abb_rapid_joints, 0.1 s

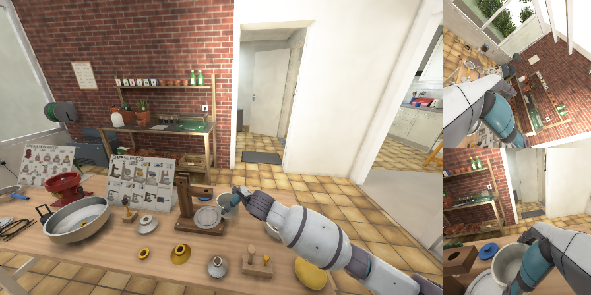R joints 56 45 -42 116 17 -66 103, 765 -162 126, 39 53 -76, 81 -59 1, 110, tips 21 -7 153, 30 126 155, 6 122 155. L joints 51 71 34 125 68 -81 119, 566 490 727, 80 -59 -12, -56 -80 20, 119, tips 21 13 152, 30 -130 154, 6 -130 154. Torso joints 460. Base. Camera 217 -18 673, 90 -17 -40, -18 -98 0
T_ROB_R: MoveAbsJ [56.2,45.1,-42.4,116.0,16.9,-65.8,103.3], vmax, fine, tool0;
T_ROB_R: g_MoveTo 110.3;
T_ROB_R: Set_thumb [21.2,-7.1,153.3];
T_ROB_R: Set_index [29.8,125.7,154.8];
T_ROB_R: Set_middle [5.6,121.5,154.7];
T_ROB_L: MoveAbsJ [50.9,70.8,33.6,125.5,67.9,-81.4,119.5], vmax, fine, tool0;
T_ROB_L: g_MoveTo 119.0;
T_ROB_L: Set_thumb [21.4,13.5,151.9];
T_ROB_L: Set_index [29.9,-129.6,153.6];
T_ROB_L: Set_middle [5.8,-130.1,154.5];
Set_torso [460.2];
Set_base [0.0,0.0,0.0];

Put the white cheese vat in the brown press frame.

T_ROB_R: MoveAbsJ [56.4,44.8,-44.3,117.8,19.4,-63.9,100.1], vmax, fine, tool0;
T_ROB_R: g_MoveTo 95.6;
T_ROB_R: Set_thumb [22.6,11.4,156.3];
T_ROB_R: Set_index [28.9,112.6,157.9];
T_ROB_R: Set_middle [5.8,115.1,154.8];
T_ROB_L: MoveAbsJ [50.8,70.8,33.6,125.4,67.8,-81.4,119.4], vmax, fine, tool0;
